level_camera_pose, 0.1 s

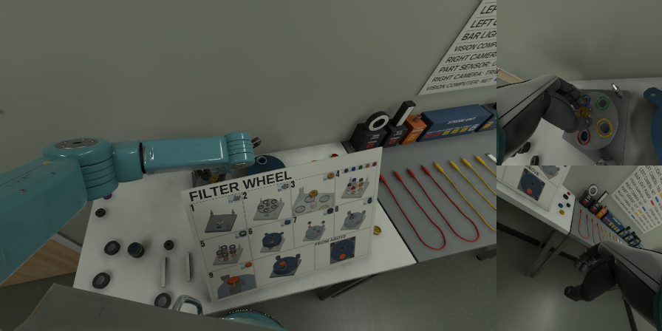R 475 530 -67, 0 100 0, 18 0 98, 44, tips 15 17 124, 24 76 126, 7 77 125. L -106 564 391, 0 100 0, 88 0 -48, 28, tips 15 -25 124, 24 -67 125, 6 -68 126. Base. Head 10 52. Camera 616, 0 79 61, 100 0 0
R619633233500600500518500598044t500500500i500500500m500500500 L473641348500600500588500452028t500500500i500500500m500500500 B500500500 E500500

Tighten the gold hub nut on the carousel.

R619632233500600500518500598044t500501500 L474641347499600500599501490027m500501500
